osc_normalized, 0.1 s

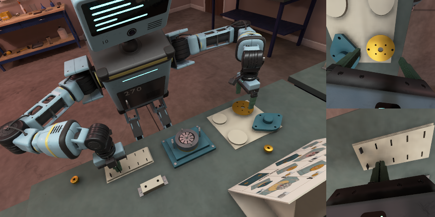R 427 -234 38, 0 0 -100, 0 100 0, 2. L 384 421 78, 0 0 -100, -98 22 0, 110. Base. Camera 883 -105 676, -72 18 -67, 37 91 -16

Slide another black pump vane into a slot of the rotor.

[0.000, 0.007, 0.063, 0.000, 0.000, 0.000, 1.00, 0.000, 0.000, 0.000, 0.000, 0.000, 0.000, -1.00, 0.000, 0.000, 0.000]
